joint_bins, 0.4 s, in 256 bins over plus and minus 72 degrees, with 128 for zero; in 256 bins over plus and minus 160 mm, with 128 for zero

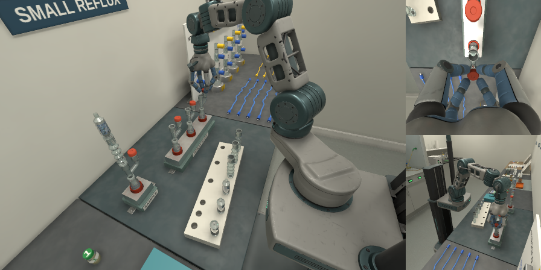R joints 48 -25 25 82 0 73 20, 561 -294 214, -1 0 -100, 72 -69 -1, 27, tips 0 -23 157, 22 0 157, 0 23 157, -24 0 157. Torso joints 592. Base. Camera 193 390 604, 38 -65 -66, -89 -45 -7

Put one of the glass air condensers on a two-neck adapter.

133 119 110 145 128 129 108 119 128 111 129 147 128 128 128 146 128 111 128 128 128 128 128 128
